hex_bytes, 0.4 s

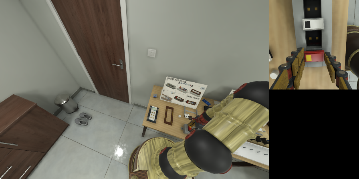R 529 884 259, 0 100 0, -33 0 -94, 44. Base. Camera 1742, 0 77 64, 100 0 0

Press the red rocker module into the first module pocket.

7F6802875800800800C0D800800800
